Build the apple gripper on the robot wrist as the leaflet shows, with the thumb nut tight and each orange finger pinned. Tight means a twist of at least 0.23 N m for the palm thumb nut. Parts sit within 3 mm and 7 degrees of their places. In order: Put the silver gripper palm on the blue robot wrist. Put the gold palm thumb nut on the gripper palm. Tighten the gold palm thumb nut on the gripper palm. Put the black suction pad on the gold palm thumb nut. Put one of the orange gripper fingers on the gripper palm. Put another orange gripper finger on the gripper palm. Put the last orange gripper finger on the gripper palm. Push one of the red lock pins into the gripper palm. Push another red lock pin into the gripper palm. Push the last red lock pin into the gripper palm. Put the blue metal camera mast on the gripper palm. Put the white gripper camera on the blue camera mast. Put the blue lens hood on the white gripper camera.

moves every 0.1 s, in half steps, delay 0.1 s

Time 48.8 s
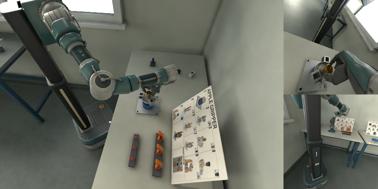C553 R506682392501600501409500540020t515522625i516571625m506543574r490540566l479539559e458621354

hold
hold
hold
hold
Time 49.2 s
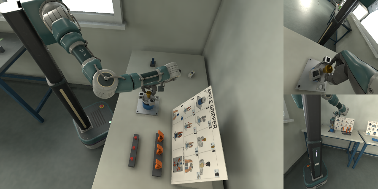C553 R506682392500600500407500537019t515523625i516571625m506543574r490540566l479539559e459620354

R497498500500506500500t500505499i500498500
R497498500500514500500t500506499i500497500
R497498500499530499500
R497498500499546499500t500499500i499497500
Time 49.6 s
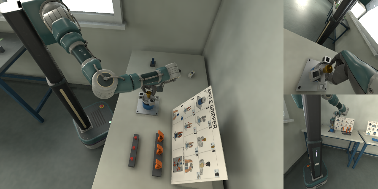C553 R506683392500600500410500544016t515526624i516569625m506543574r490540566l479539559e458620354

R496498499500558500500i499497500
R496498499500566500500i500496500e471456461
R496498499501572499500t501508499i501495499m500500499r500500499
R497498500501570499500t502516496i502487496m500500497r500500497l500500498
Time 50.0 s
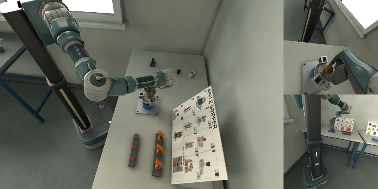C553 R506683391500600499444500583015t514525624i515566625m506543574r490540566l479539559e451611345

R497498503501566499500t503522493i503481493l501500497e453498472
R497500503500566500500m500500497r500500497e438534477
R497498500500570500500t503523493m500500497r500500497l501501497
R496498502500584500500t503522494i502482494m500500497r500500497
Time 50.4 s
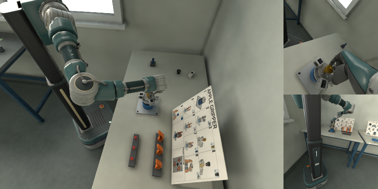C553 R506683391499600499491501600013t514526624i516565625m506543570r490540562l479539556e440612339

R496498502500602497500m500500497r500500497l500500498
R494496500500606497500m500500497r500500497l500500498e410528484
R496496502501600499500e414558504
R497496503501596499500t505521494m500500497r500501498l500501498e417598530
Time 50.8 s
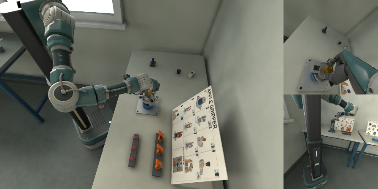C553 R506683391499600500561501579013t513527624i515566625m506543566r490540559l479540553e421620336

R496496504499596499500e430602545
R496498504499596499500
R497498506500604500500i503480493m500501498r499501499l500501499e470594567
R497498506500614500500
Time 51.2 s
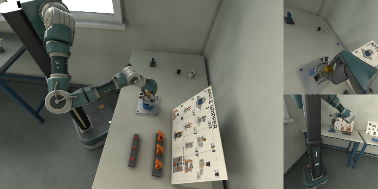C553 R506683391499600500596501528012t514528624i515567625m507543564r490541558l479541552e411636344

R497496506499620499500
R499496504497620500500t504519494m500501499r500501499
R500496506499620501500
R499496507499614501500
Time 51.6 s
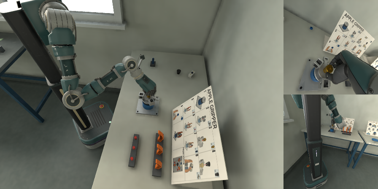C553 R506682391499600501576501435013t515528624i515567625m507545562r490542556l478541551e416660371

R499496507497576500500
hold
hold
R499496504500500500500
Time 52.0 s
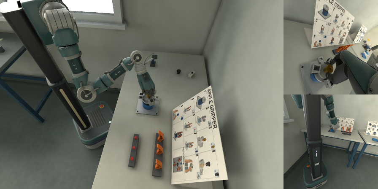C553 R506683391500600500551500414013t514528624i515567625m507545562r490542556l478541551e422664380

Rt502515496i503483495r500501499
R497496506500496500500t501506499i501493499r500501500
R499498507500492500500t500499500i500501500r500499500e499496486
R500498506500484500500i500501500r500499500
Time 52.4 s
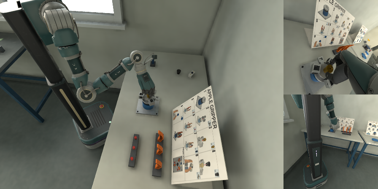C553 R506682391500600500552500415014t514528624i514569625m507545562r490543556l478541551e422664379

R500498503500472500500t500498500i500501500
R499498501500440500500t500497500i500501500
R497498500500410500500
R496498499500394500500e446434395
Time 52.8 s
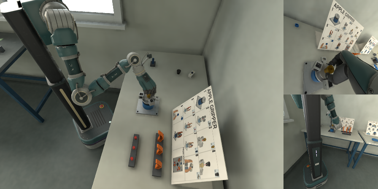C553 R507683392499600500583501444018t514525624i514570625m507545562r490542556l478541551e416659368

R496498499501390499500t500498500m500499505r500499504l501498502
R497498500503388500500m500499506l501498506
R499500501503390500500t501498500m500500506r500499507
R500498503501396499500i501500500m500500503
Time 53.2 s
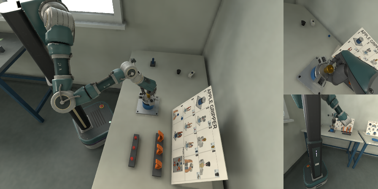C553 R506683392498600499597502523019t514523624i514571625m507544568r490541561l479539556e411639346

R500498503501404499500m500500502r500500504l500500502
R501498501501408499500m500500502l500500502e548430465
R501498501501408499500m500500502r500500502
R500498503503406500500m500500502
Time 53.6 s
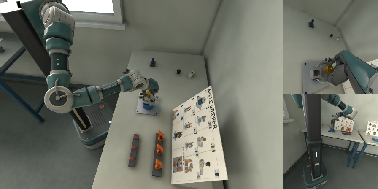C553 R506683392500600499566501575020t515523624i515571625m507544570r490540565l479539558e417626338

R500498503501400501500m500500502l500500501
R499498501501394501500m500500502
R499498501500396500500m500500502
R500498500500402500500
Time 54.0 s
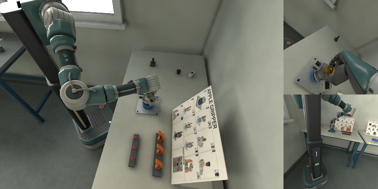C553 R506683392500600499488501599021t515522624i515571625m507544573r490540566l479539560e439618340

R499496499500408500500m500500502
R497496497501412501500
R496498499500408500500
R497498500500400500500
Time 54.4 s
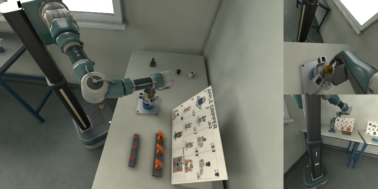C553 R506683391500600500434500575020t515522624i515571625m507544574r490540566l479539560e451616346

R497496500499410501500
R497496503499450501500
Re509498508
hold
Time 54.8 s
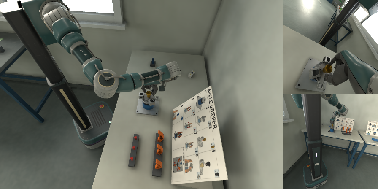C553 R506682392500600500406500533020t515522624i515571625m507544575r490540566l479539560e459620355

hold
hold
R497500500499506499500t500504500i500496500
R497500500499514499500i500495500e497490492
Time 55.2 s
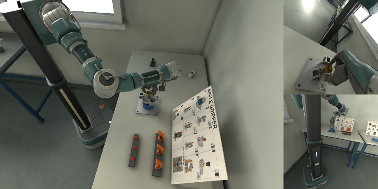C553 R506682392500600500406500535019t515523624i515570625m507544575r490540566l479539560e459620354

R497498500500530500500t500504500i500495500
R497498500501544499500t500503500i500499500
R496500502501560499500t499500500
R497498500500572500500t501506499i501491498m500500499r500500499l500500499
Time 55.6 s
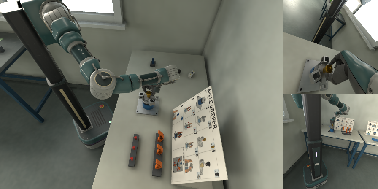C553 R506683392500600500422500563015t514525624i515568626m507544575r490540566l479539560e456616349

R497498500500576500500t502514496i502483495m500500497r500500497l500500497
R496498502500570500500t503521494i503478493l501500497
R495498503501564499500i503480493m500500497r500500497e459482468
R496496502501562499500t504521494i503480493m500500497r500500497l501501498e443518474
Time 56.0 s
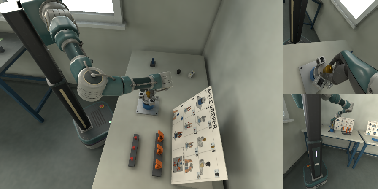C553 R506683392500600499458501591013t513526624i516564625m507544572r490540563l479539557e451608343

R494496500500564500500m500500497l501500498
R494498500500584500500t505522493m500500497r500500497l500500498
R494498500499604499500m500500497r500500497l500500498
R493498499500606497500
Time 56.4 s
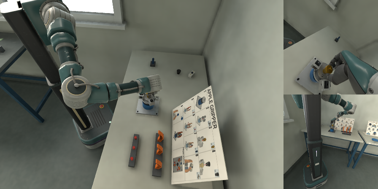C553 R507683392499600499525501597013t512526624i516564625m507544568r490540559l479540554e431614336

R493498502501598499500t507522494m500500497r500501498l500501498e419540495
R493498505500592500500e419582519
R493498505500592500500t508520494i502481493m500500497r499501498l500501498e427602537
R493498505500594500500t508518495i502483494m500501498e444594544
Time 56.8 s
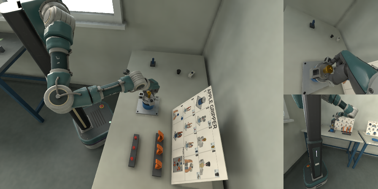C553 R506683391499600500582501558013t511527624i516565625m507544564r490541557l479541552e415628339

R495500506500600500500t508517496i502483495r499501499l500501499e464596559
R495500506499612499500r500502499
R496500507499618499500t506517495i502482494
R499500507500620500500t505515496
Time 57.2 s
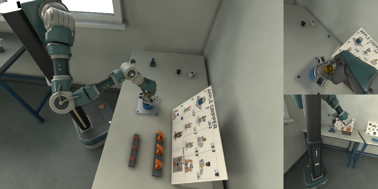C553 R506683391500600500598500481013t514528624i515566626m507545563r490543556l478542551e410649355

R500500506499620501500t504514496i502483495
R500500506499616501500t504514496e570562611
R499498507499580501500i503484495
R499498507499534501500t505516496i503483495
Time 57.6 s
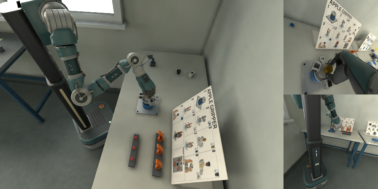C553 R506683391500600501557501418013t513527624i515566625m507545563r490543556l478542551e421662375

Ri503481494
Rt505517495
R499498501500500500500
hold
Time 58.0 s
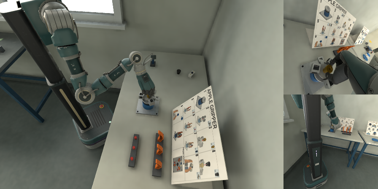C553 R506683391500600501554501416013t514527624i515565625m507545563r490543556l478542551e422663376

hold
hold
R499498501
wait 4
R500500506500496500500t501510498i501490498
R500500508500490500500t500501500i500499500
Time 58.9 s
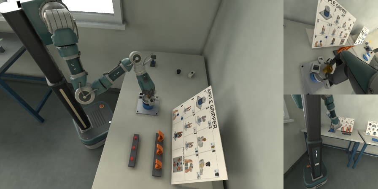C553 R506683391500600501554501416013t515527624i515565625m507545563r490543556l478542551e422663376

R500498508500482500500t500499500i500501500
R500500506500470500500t500498500i500501500
R500500503500438500500t501497500i501500499
R497500500500408500500t501497500i501501499e449446407
